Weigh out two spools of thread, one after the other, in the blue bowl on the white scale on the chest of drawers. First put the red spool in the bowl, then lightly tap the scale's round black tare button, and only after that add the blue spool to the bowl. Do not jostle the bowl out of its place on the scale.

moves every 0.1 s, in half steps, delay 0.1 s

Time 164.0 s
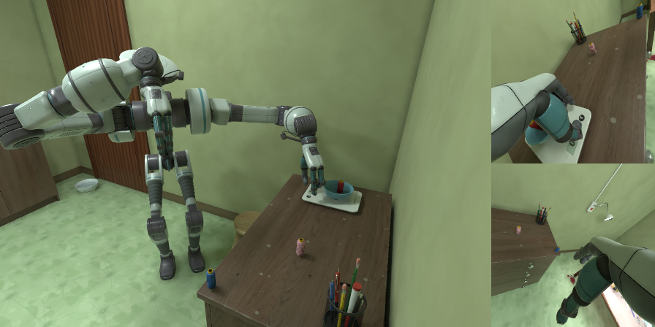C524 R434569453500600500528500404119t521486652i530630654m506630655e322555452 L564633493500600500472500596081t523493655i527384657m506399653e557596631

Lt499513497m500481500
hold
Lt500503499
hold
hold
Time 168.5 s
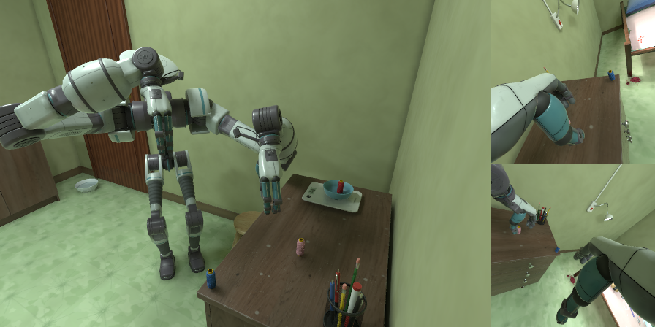C524 R434569453500600500528500404119t521486652i530630654m506630655e322555452 L510609421500600501488499599065t522485653i529400655m506400655e537619536

L433506416
L436508423498504498500
L437510427498504500500
L441516433498506500500
L444518438498506500500e460494456
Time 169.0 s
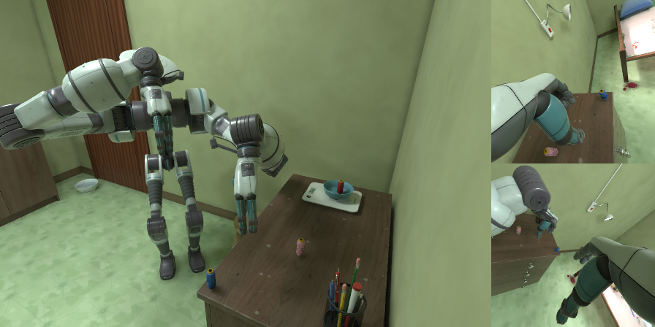C524 R434569453500600500528500404119t521486652i530630654m506630655e322555452 L493611402500600501492499600065t522485653i529400655m506400655e524618518

L447520444e463494461
L451520449498502500500
L452522451498504500500
L456522456e454512467
L459522462e455516472
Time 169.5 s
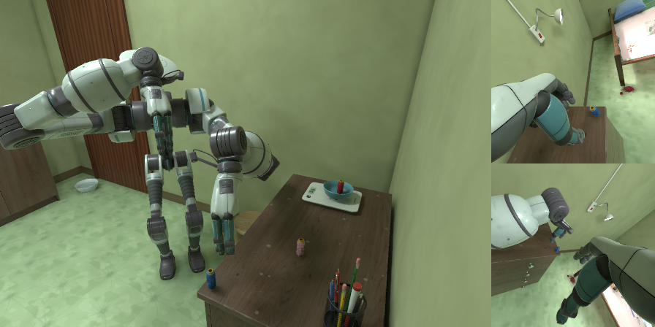C524 R434569453500600500528500404119t521486652i530630654m506630655e322555452 L479616388500600501495499600065t522485653i529400655m506400655e513617508

L465522473498502500500e468514481
L472520480
L476518485500502500500
L479514489
L485508494500502500500
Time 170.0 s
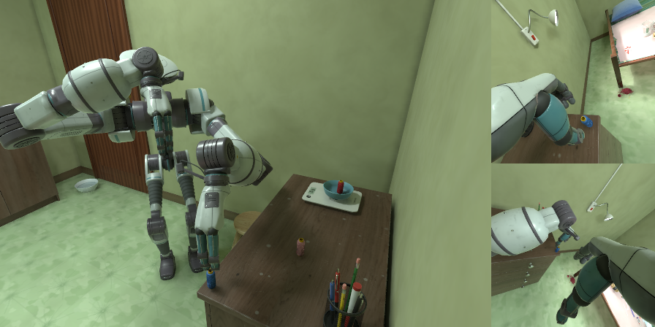C524 R434569453500600500528500404119t521486652i530630654m506630655e322555452 L473620384500600501497499600065t522485653i529400655m506400655e507619504

L490506497
hold
hold
hold
L500506498
L500514498
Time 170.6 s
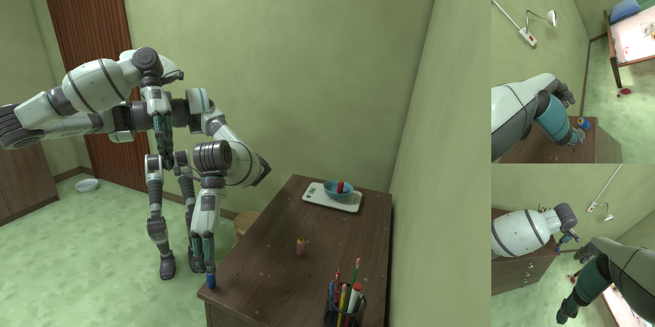C524 R434569453500600500528500404119t521486652i530630654m506630655e322555452 L472621383500600500497500600065t522485653i529400655m506400655e506619504

L500526498
L500536498
L500544498
L502548500
L504546501
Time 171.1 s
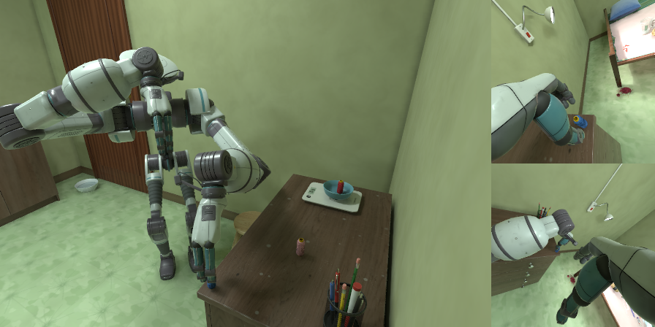C524 R434569453500600500528500404119t521486652i530630654m506630655e322555452 L472630383500600501497499600065t522485653i529400655m506400655e506624506

L502542500
L500532500
L500520500
L502510500
L500504500
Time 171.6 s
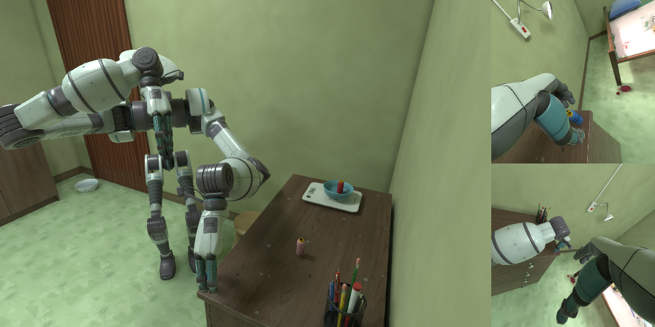C524 R434569453500600500528500404119t521486652i530630654m506630655e322555452 L472637383500600501497499600065t522485653i529400655m506400655e506628508

hold
hold
L498500498t500496501i500503500m500504500
L497500495t500495501i500505500m500505500
Lt500495500i500505500m500505500
Lt500496500i501505500m500505500
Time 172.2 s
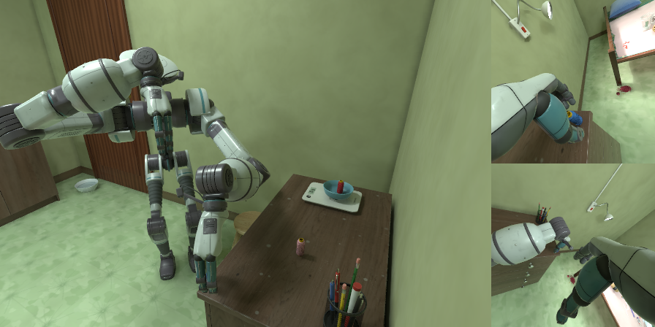C524 R434569453500600500528500404119t521486652i530630654m506630655e322555452 L472638382500600501497499600056t522480653i529404655m506404655e506628508

Lt500496500i501505500m500505500
Lt500496500i500505500m500505500
Lt500496500i500505500m500505500
Lt500496500i500505500m500505500
Lt499496500i500505500m500505500
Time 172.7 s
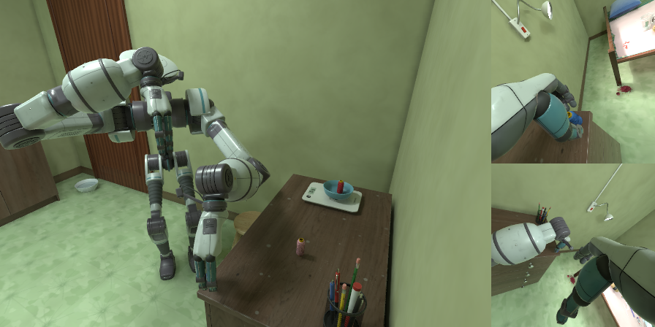C524 R434569453500600500528500404119t521486652i530630654m506630655e322555452 L472638382500600501497499600042t522474653i530412655m506412655e506628508

Lt499496500i500505500m499505500
Lt500495500i500505500m499505500
Lt500495500i500505500m500505500
Lt500495500i500505500m500506500
Lt500495500i500505500m500506500
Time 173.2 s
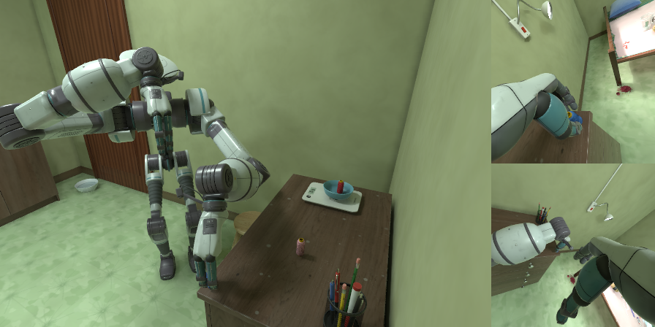C524 R434569453500600500528500404119t521486652i530630654m506630655e322555452 L472638382500600501497499600027t521468654i530420655m506421655e506628508

Lt500495500i500505500m500506500
Lt500495500i500506500m500506500
Lt500494500i500506500m500506500
Lt500499500i500506500m500500499
hold
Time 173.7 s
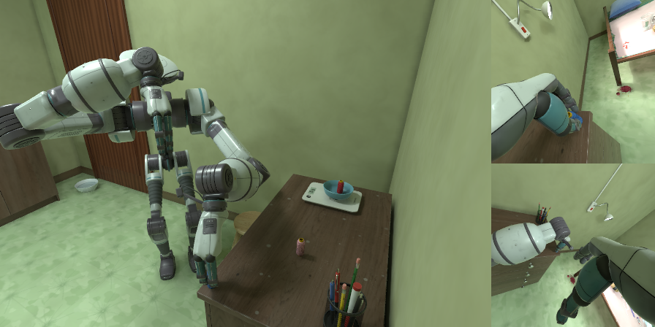C524 R434569453500600500528500404119t521486652i530630654m506630655e322555452 L472637382500600500497500600015t522463654i530428655m505427655e506628508

Lt500494498i500502499m500504499
Lt500491498i500502499
Lt500492498
Li500503499
Lm501504498
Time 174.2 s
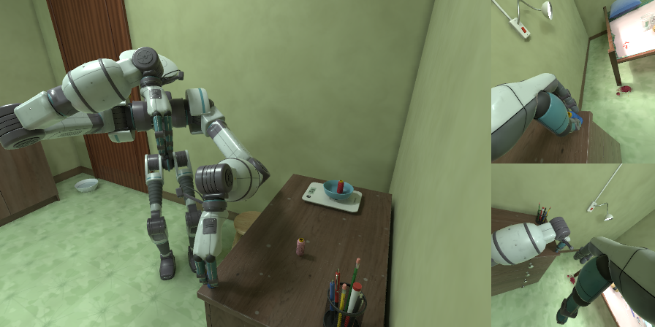C524 R434569453500600500528500404119t521486652i530630654m506630655e322555452 L472637382500600500497500600013t522462653i530428655m505427655e506628508

hold
L500498500
L500494500
L500488498
L500482498
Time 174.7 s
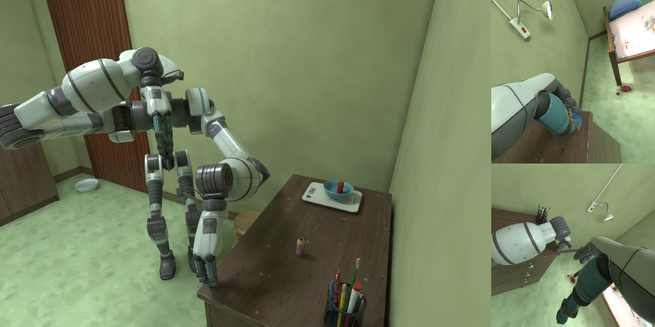C524 R434569453500600500528500404119t521486652i530630654m506630655e322555452 L472637382500600501497499600013t522462653i530429655m506428655e506627507

L502476500500498500500
L502470500
L504462503e508480497
L505456507500498500500e511476495
L512452514
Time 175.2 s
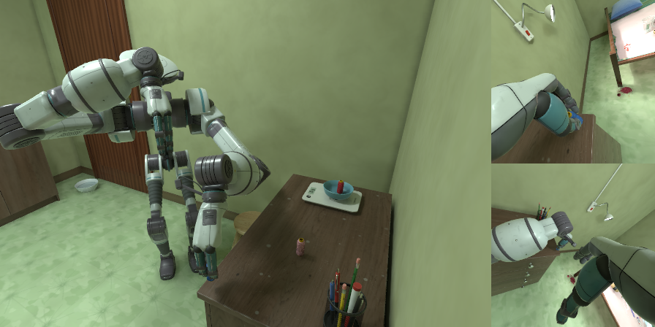C524 R434569453500600500528500404119t521486652i530630654m506630655e322555452 L473629383500600500496500600013t522462653i530429655m506428655e507623506

L516448516500498500500
L523446521500498500500
L527450526
L534452531500496500500
L538452535
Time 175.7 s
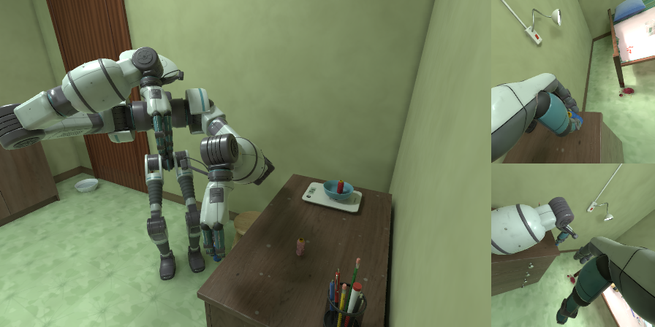C524 R434569453500600500528500404119t521486652i530630654m506630655e322555452 L479616388501600500494500600013t522462653i530429655m506428655e511619507

L544454544500496500500
L551460552502496500500
L559466557
L564470559502496500500t500493499i499503499m500505498e549492543
L570472564t500492498i499504498e554492550
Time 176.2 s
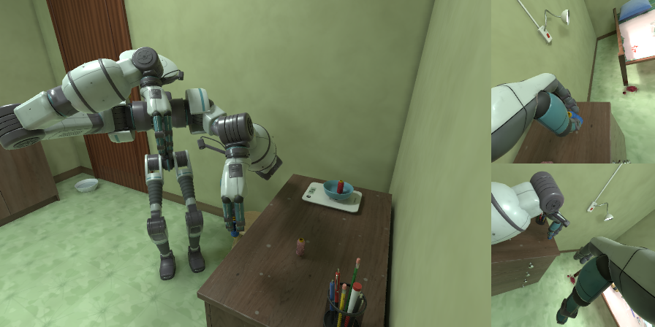C524 R434569453500600500528500404119t521486652i530630654m506630655e322555452 L492606401501600500491500600013t522462654i530429655m506428655e522617515

L576472567502496500500
L575478569502496502500
L573482569502496502500i500504499
L575488569502496500500
L577488569500496500500
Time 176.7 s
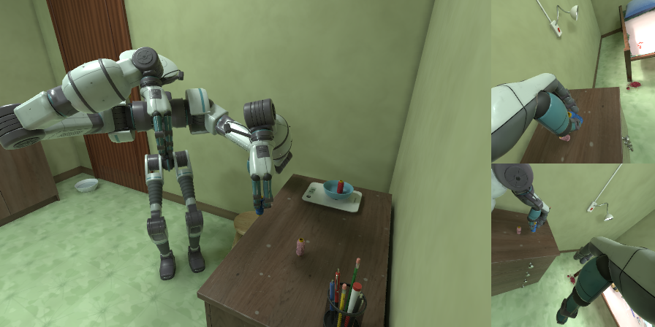C524 R434569453500600500528500404119t521486652i530630654m506630655e322555452 L512600420500600500487500599013t522461653i530429655m505428655e534617530

L579492571502494500500
L579494573t500493499i500503499
L579496573502496500500i500504499
L576496575500496500500t500492498e543496581
L576496575502494500500
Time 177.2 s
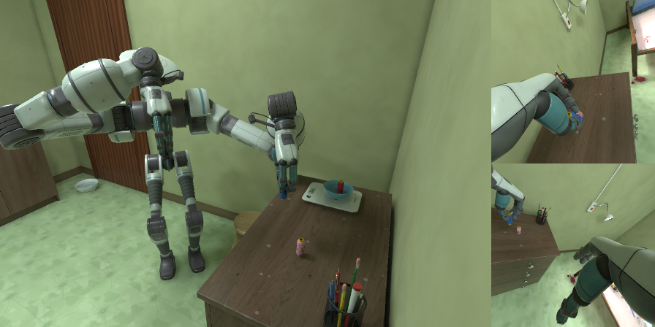C524 R434569453500600500528500404119t521486652i530630654m506630655e322555452 L530599436500600499484501599013t522462654i530429655m505428655e545617548

L574494575t499494498i500502499
L575496571502496500500
L580500568500496500500
L580504564500496500500m501504498
L576508563502496500500
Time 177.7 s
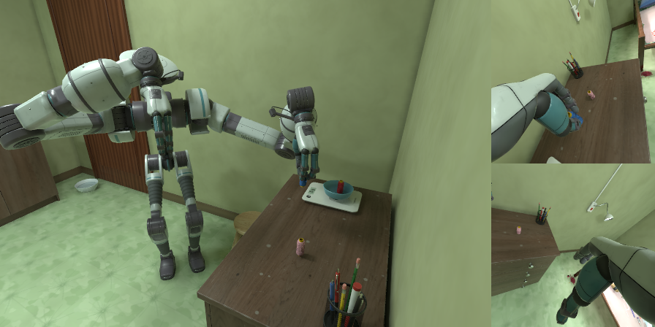C524 R434569453500600500528500404119t521486652i530630654m506630655e322555452 L550599454500600499480501598013t522462653i530429654m506428655e553615568

L572510560502494500500
L570510560
L570510560500496500500
L568512560502496500500
L563512557
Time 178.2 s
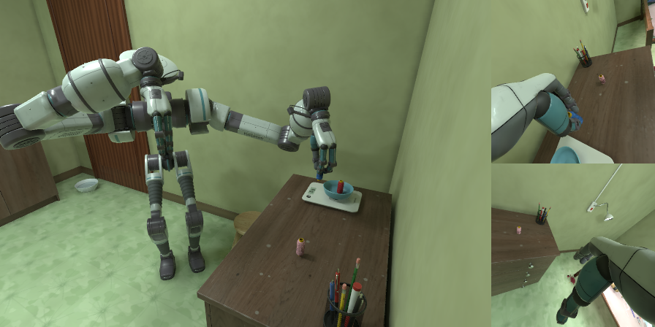C524 R434569453500600500528500404119t521486652i530630654m506630655e322555452 L568601469500600500476500597013t522462653i530429654m506428655e557613586

L559510553500496498500
L554512550500496498500
L550518547
L543520542500498500500
L537522537500498500500
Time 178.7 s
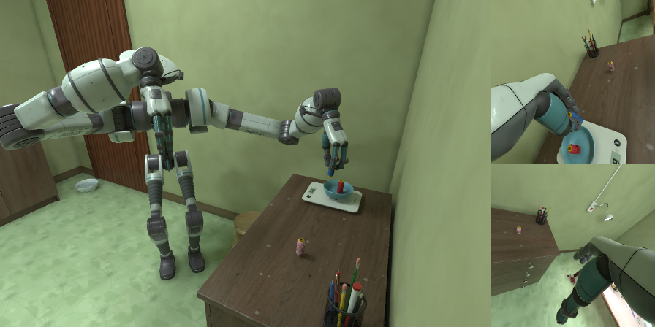C524 R434569453500600500528500404119t521486652i530630654m506630655e322555452 L581605482500600500474500597013t522462653i530429654m506428655e558610601

L532522533
L528526528502498500500
L521528521
L516528514500498500500
L509526509500498500500
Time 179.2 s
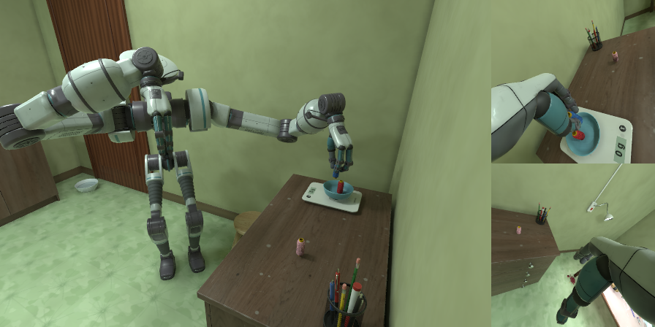C524 R434569453500600500528500404119t521486652i530630654m506630655e322555452 L587611488500600500472500596013t522462653i530429654m506428655e558612609

L505522507
L502514502
L500510500
hold
hold
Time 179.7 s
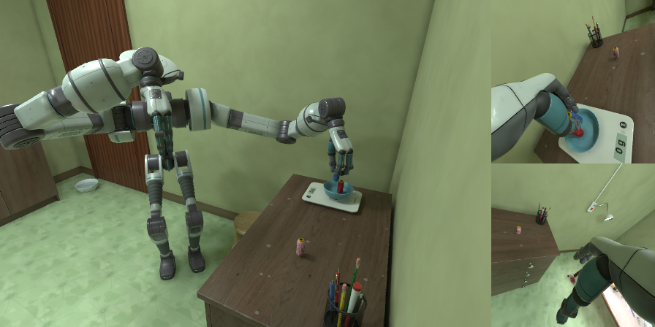C524 R434569453500600500528500404119t521486652i530630654m506630655e322555452 L588615489500600500472500596013t522462653i530429654m506428655e557614610

hold
L500502500
L500506500
L500514498
L500520498
L500528498
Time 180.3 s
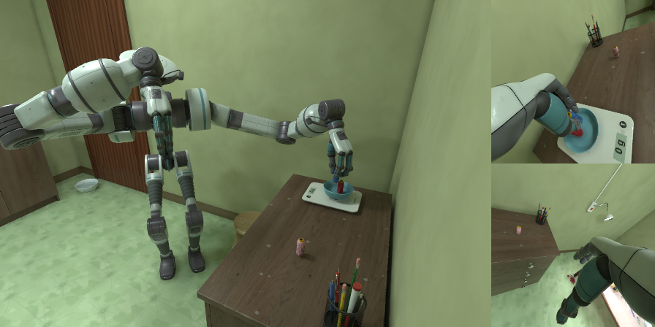C524 R434569453500600500528500404119t521486652i530630654m506630655e322555452 L588617488500600500472500596013t522462653i530429654m506428655e556615610

L500532500
L502536500
L502536498
L502538498
L500534500
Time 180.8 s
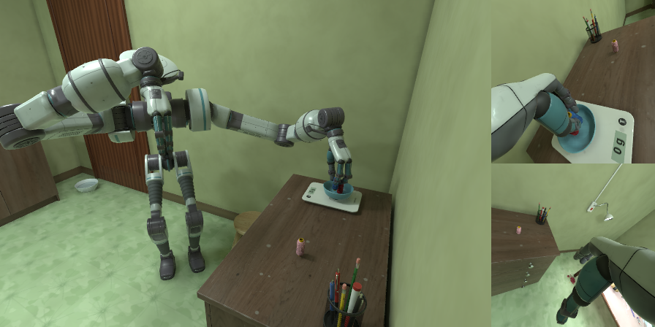C524 R434569453500600500528500404119t521486652i530630654m506630655e322555452 L588626488500600500472500596013t522462653i530429654m506428655e555620612

L498528502
L498522500
L498516498
L500512498
L500506500
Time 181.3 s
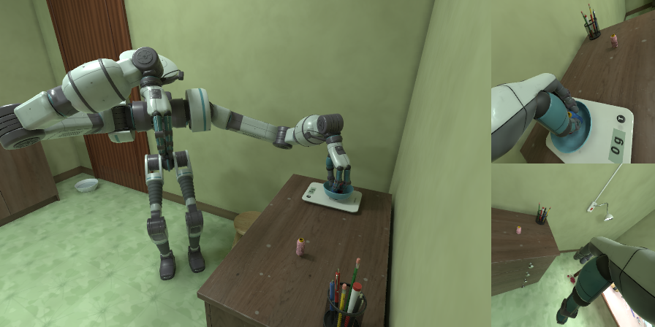C524 R434569453500600500528500404119t521486652i530630654m506630655e322555452 L588631488500600500472500596013t522462653i530429654m506428655e554623612

hold
Lt500493498
hold
hold
Lt500497499i500501499m500502499
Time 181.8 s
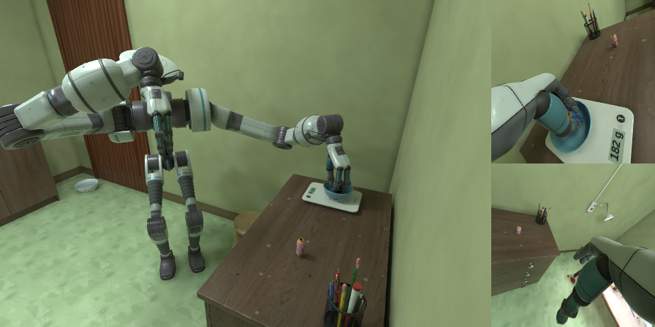C524 R434569453500600500528500404119t521486652i530630654m506630655e322555452 L588631488500600500472500596013t522462653i530429654m506428655e553623613

Lt500500501i500501500m500500501
Lt500501500i500499500m500499500
hold
Lt500501499i500498500m500499499
Lt500501500i500498500m500499500
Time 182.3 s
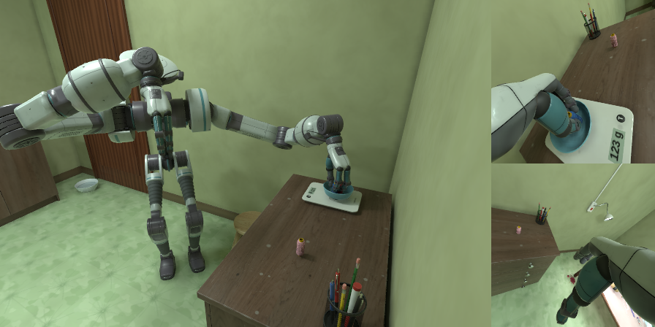C524 R434569453500600500528500404119t521486652i530630654m506630655e322555452 L588632488500600500472500596017t522464653i530427654m506426655e553623613

Lt500505500i500494500m500494500
Lt499508500i500490500m500488500
Lt499509500i500488500m500488500
Li500491500m500492500
Lt500502500
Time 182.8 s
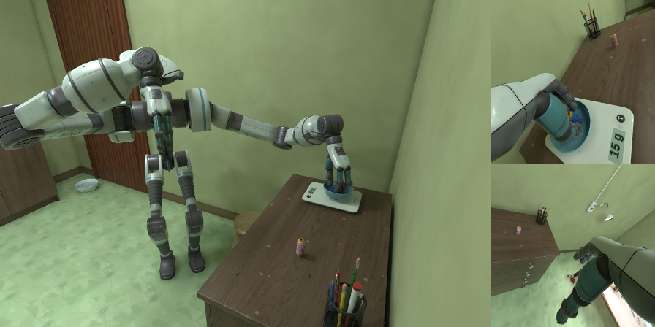C524 R434569453500600500528500404119t521486652i530630654m506630655e322555452 L588632488500600500472500596039t521473653i530414654m506413655e553623613

Lt500499500
hold
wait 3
L500486502t500503500i500496500m500497500
L500472502t500507500i500493500m500493500
L500458500t500510500i500490500m500490500
